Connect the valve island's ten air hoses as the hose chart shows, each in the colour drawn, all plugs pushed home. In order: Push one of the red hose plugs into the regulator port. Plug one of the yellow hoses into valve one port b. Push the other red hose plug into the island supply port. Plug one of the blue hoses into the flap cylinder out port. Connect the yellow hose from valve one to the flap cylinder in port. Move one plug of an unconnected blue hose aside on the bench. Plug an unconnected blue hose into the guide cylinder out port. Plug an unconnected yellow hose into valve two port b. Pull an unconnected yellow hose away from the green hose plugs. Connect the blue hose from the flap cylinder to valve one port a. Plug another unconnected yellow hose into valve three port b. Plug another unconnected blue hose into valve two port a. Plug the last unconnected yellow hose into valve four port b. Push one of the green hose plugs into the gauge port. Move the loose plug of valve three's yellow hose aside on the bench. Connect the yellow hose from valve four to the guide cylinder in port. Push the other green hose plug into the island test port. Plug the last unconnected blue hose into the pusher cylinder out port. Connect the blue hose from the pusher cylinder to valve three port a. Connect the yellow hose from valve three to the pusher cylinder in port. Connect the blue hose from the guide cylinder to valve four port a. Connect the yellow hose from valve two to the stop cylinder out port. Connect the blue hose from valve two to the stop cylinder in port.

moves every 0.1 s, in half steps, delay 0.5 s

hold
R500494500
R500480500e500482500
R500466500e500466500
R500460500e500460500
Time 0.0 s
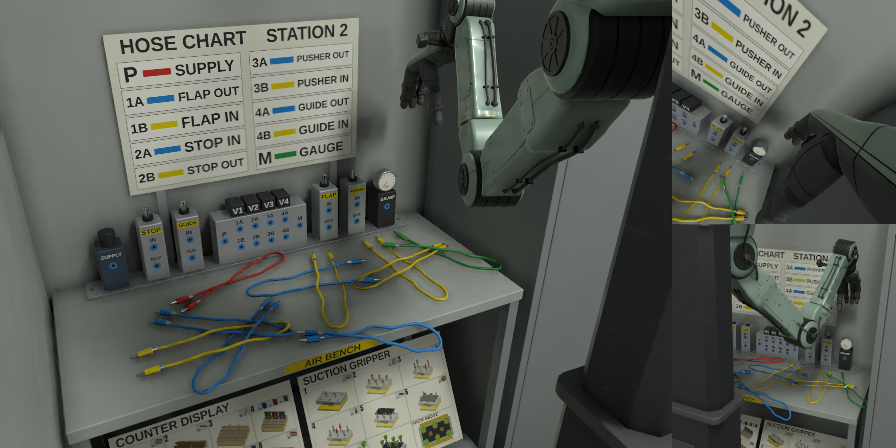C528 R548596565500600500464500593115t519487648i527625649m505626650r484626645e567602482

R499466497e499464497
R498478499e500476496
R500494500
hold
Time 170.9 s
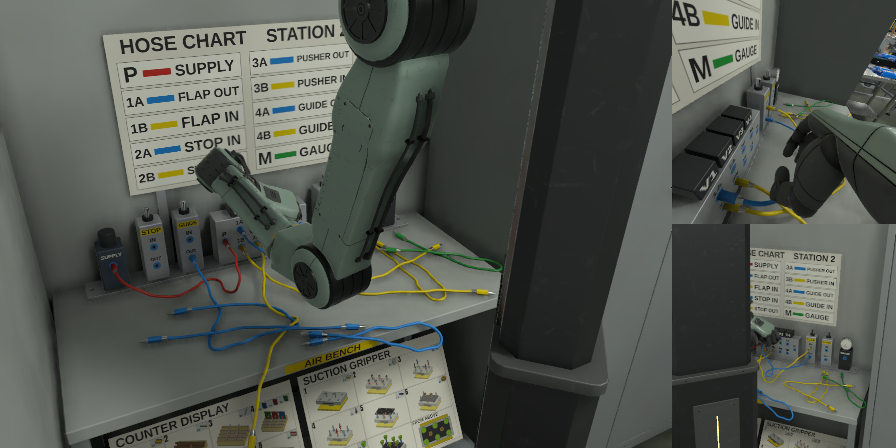C528 R470657537487590542597503524008t522537629i524576631m508552589r487549579e499621434

R615502471502538501500
R616502474502536501500
R617502472502536501500
R617500472503536499500
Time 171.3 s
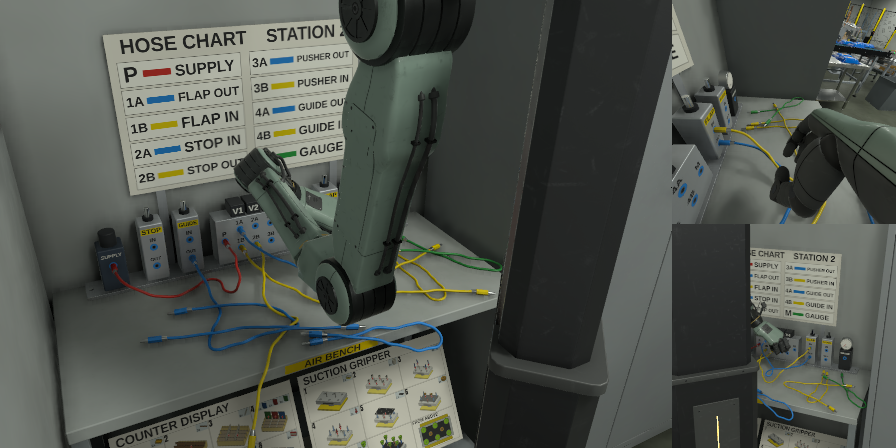C528 R496657531496589545600505498008t522537629i524576631m508552589r487549579e507623427

R615500471503538499500
R615502471503538499500
R615502471503536499500
R612504474503538499500
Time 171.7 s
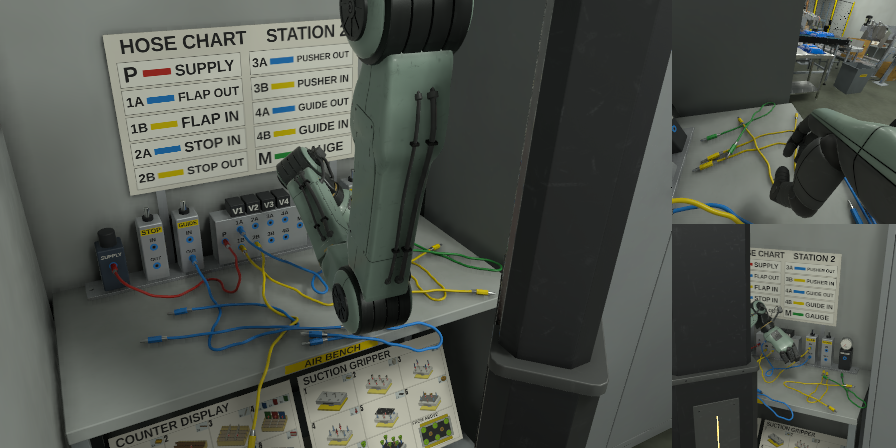C528 R522657525506589546596508472008t522537629i524576631m508552589r487549579e512624423

R606512475502542501500
R587530481498546503500
R565548487496552507500
R545562494497556510500
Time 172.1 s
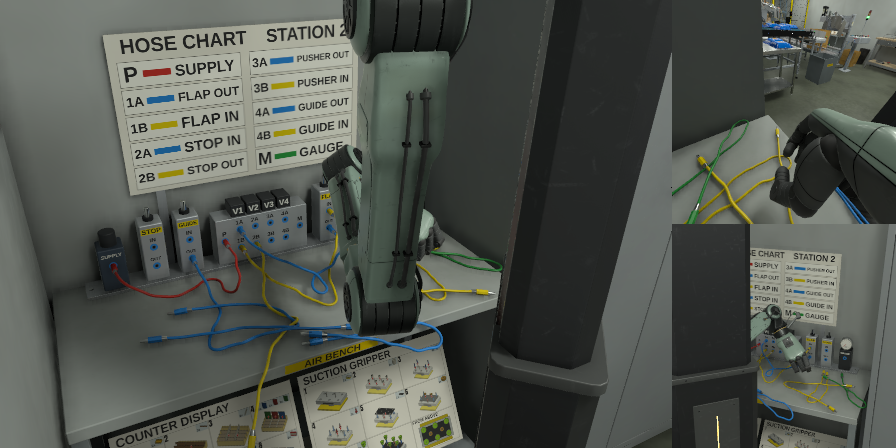C528 R548658519518588545585510448008t522537629i524576631m508552589r487549579e515624422

R532566496496552511500
R521552496497540510500
R514532496498526508500
R506514497500514504500
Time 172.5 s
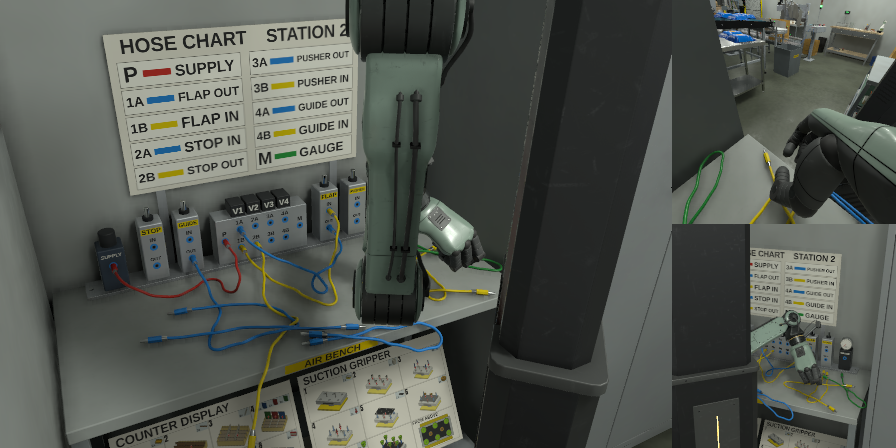C528 R567664514528589536561512422008t522537629i524576631m508552589r487549579e518623431

hold
hold
hold
R509510505500498500500
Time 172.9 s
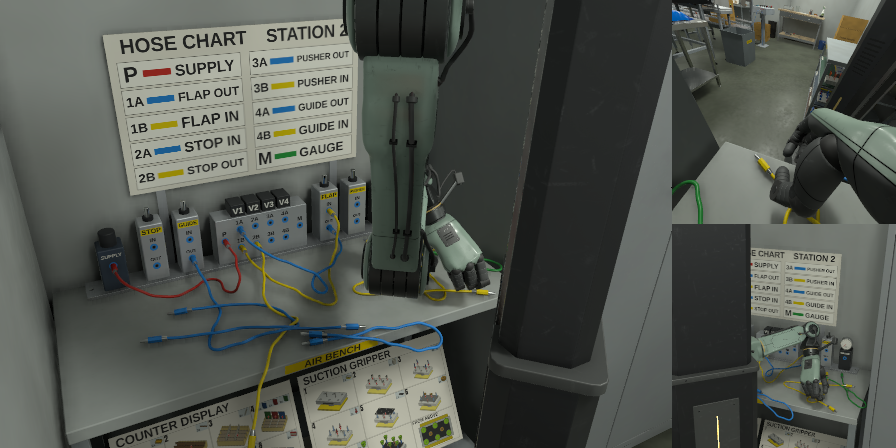C528 R573676513531592525534514407008t522537629i524576631m508552589r487549579e522620442

R518520508497496501500
R526530510497496501500
R529534514500496500500
R520532509
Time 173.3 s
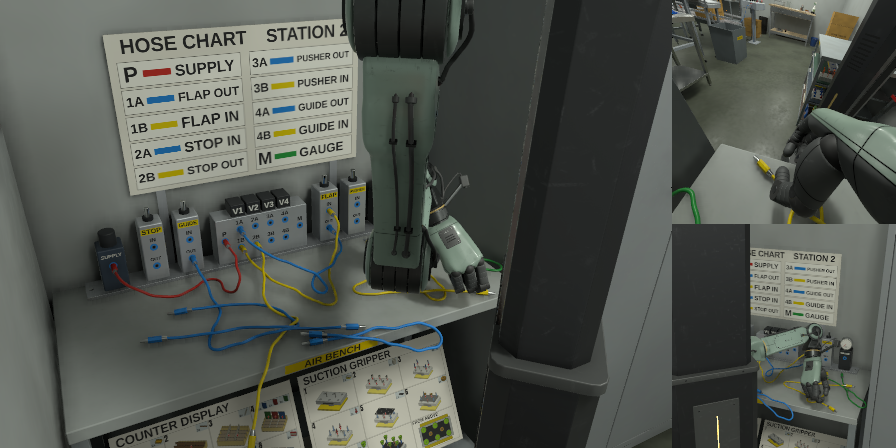C528 R573676513531592525532515406008t522537629i524576631m508552589r487549579e523620443

R509524505
R504518500
R501514498
hold
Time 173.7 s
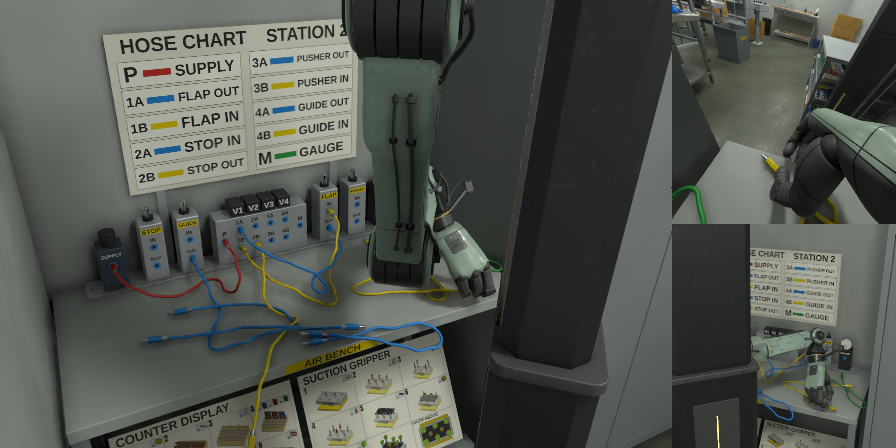C528 R578682515530592524534513407008t522537629i524576631m508552589r487549579e525618446

hold
Rt500502500i500499501
Rt500505500i500496501
R500504500
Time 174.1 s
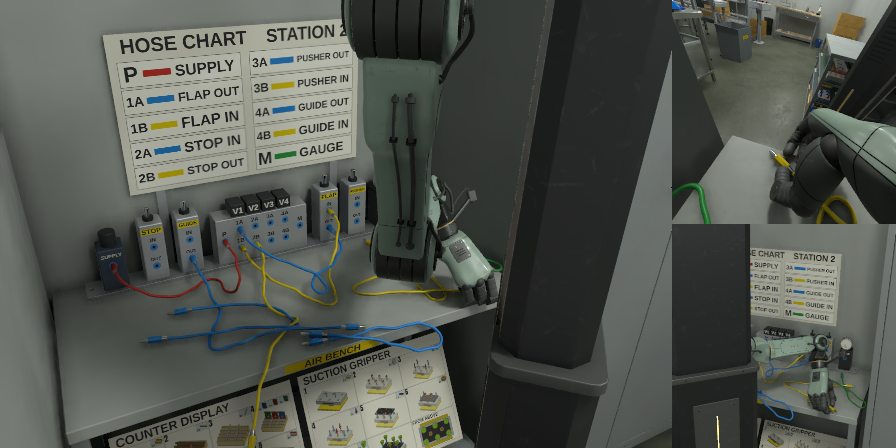C528 R580687516530592525534513407008t522537629i524576630m508552589r487549579e526618447

Ri500495500
Rt500502498i500496498
Rt501512493i502488493m500500497r500500497
Rt503522486i504480487m500500496
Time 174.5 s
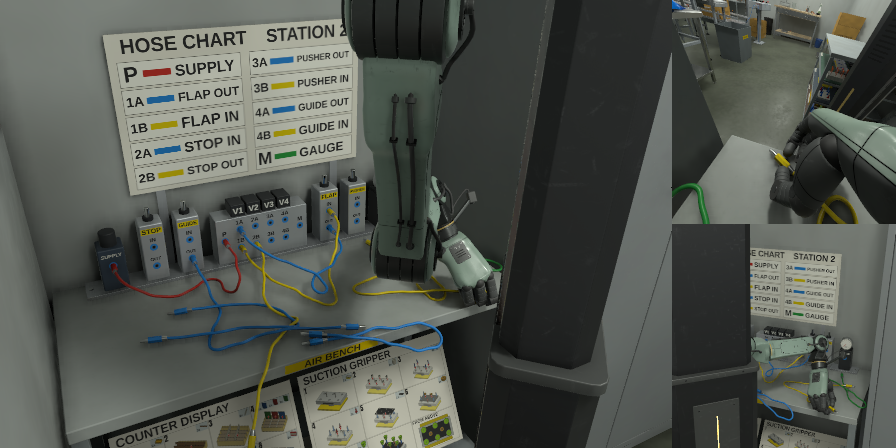C528 R580687516530592525534514407005t522539629i524574630m508552589r487549579e526618447

Rt503521488i504481488m500500496r500500496
Rt503519491i504482491m500500496r500500497
Rt502515493i502486493m500500496r500500497
Rt501511495i502489495m500500496r500500497
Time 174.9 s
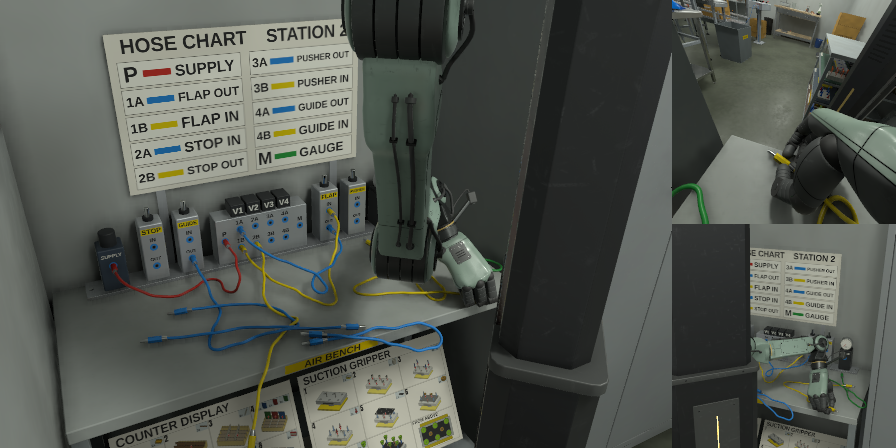C528 R580687516530592525534514407000t523542627i525569629m508552589r487549579e526618447

Rt502514492i503487492m500500496r500501497
Rt502517491i503484490m500500496r500501497
Rt503519489i504482488m500500497r500501497
Rt503522487i502480486m500501497r500501497
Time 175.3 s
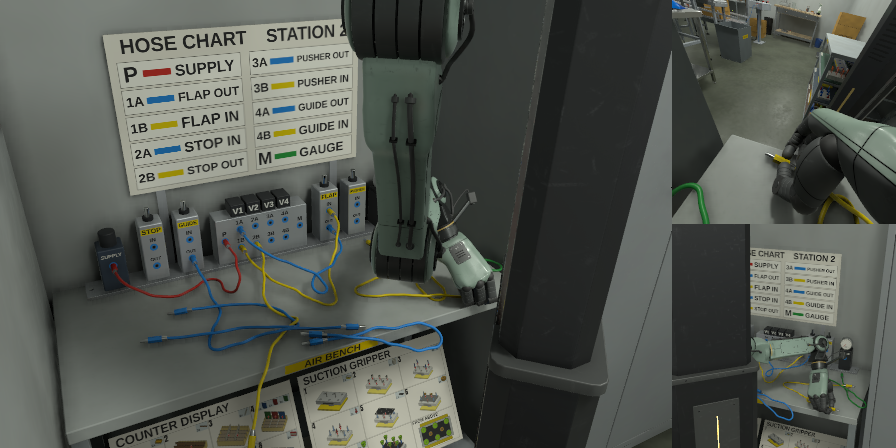C528 R580687516530592525534514407000t522543628i524568630m508553583r487549574e526618447

Rt504524485i503478484
Rt504522487i504480486m500501498r500501498
R500498500t504524485i504478484
R500490500
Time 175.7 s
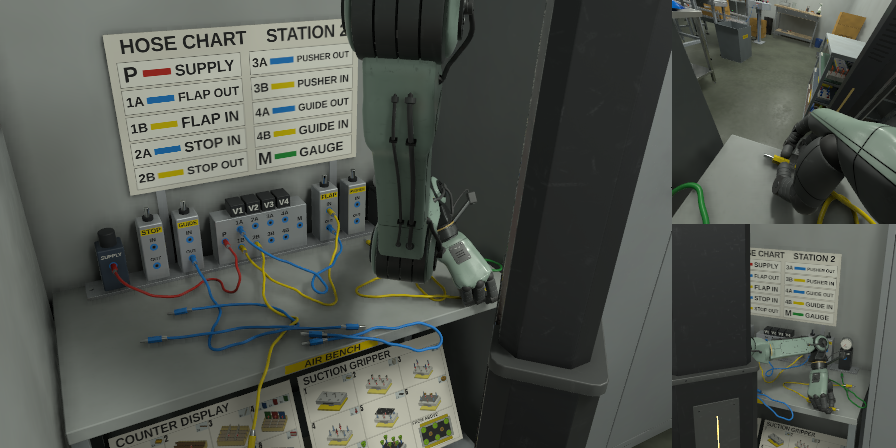C528 R580687516530592525534514407000t522543628i526568630m508553578r487550570e526618447

R497476501500498500500t504521487i504479486r500501499
R493452500502494497500t504518490i503483489m500501498r500501498
R485428503504490493500t503514493i502486492
R475410504507484488500t502511494i502488493
